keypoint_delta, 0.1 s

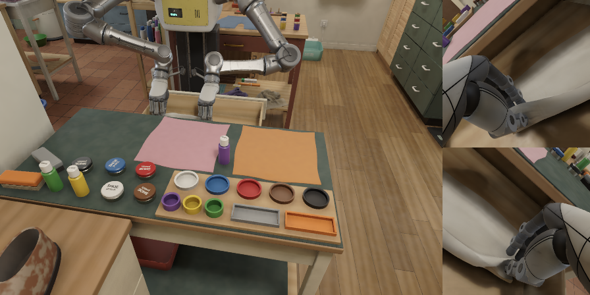R -251 657 1039, -4 100 -6, -14 -7 -99, 8, tips 17 39 134, 25 63 135, 7 63 135, -11 63 132. L -65 658 1006, 2 100 -8, 21 7 98, 7, tips 17 -39 134, 25 -62 135, 7 -63 135, -11 -63 131. Base. Camera 1376, 0 63 78, 100 0 0

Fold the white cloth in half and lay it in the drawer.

R500501502502500507500499493t499495500i500504500m500504500r500504500 L500500502502500505500500495t499504500i500496500m500497500r500497500 B500500500
